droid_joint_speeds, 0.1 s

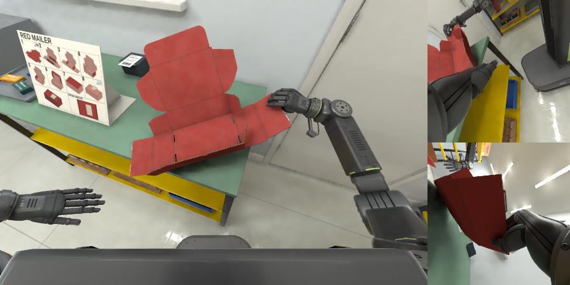R joints 28 40 -15 82 135 -67 -112, 557 -196 910, 54 73 -43, -26 63 73, 0, tips 13 33 104, 17 42 104, 4 43 104, -10 41 99, -23 43 91. L joints 70 124 -97 131 120 -55 -83, 210 390 822, -2 7 -100, -30 95 7, 25, tips 47 -87 62, 23 -120 81, 4 -129 86, -15 -121 82, -33 -103 72. Torso joints 624. Base. Head 0 54. Camera 124 0 1284, 58 0 -81, 0 -100 0

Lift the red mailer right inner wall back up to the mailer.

[-0.07, -0.19, 0.07, -0.45, 0.07, -0.30, -0.37, 1.00, 0.000, 0.000, 0.000, 0.000, 0.000, 0.000, 0.000, 0.000, 0.000, 0.000, 0.000, 0.000, 0.000, 0.000, 0.000, 0.00, 0.00, 0.00, 0.00, 0.00, 0.00, 0.00, 0.69, 0.000, 0.000, 0.000, 0.000, 0.000, 0.000, 0.000, 0.000, 0.000, 0.000, 0.000, 0.000, 0.000, 0.000, 0.000, 0.000, 0.000, 0.000, 0.00, 0.00, 0.00]
